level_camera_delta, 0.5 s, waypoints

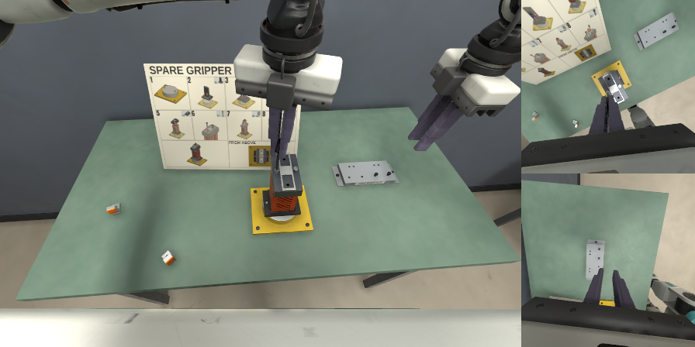R 351 346 338, 0 100 0, 0 0 -100, 22. L 34 298 270, 0 100 1, 96 0 -27, 4. Base. Head 0 54. Camera 1357, 0 81 58, 100 0 0

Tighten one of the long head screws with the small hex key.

R500500500 L502500502500379500496 B500500500 E500500
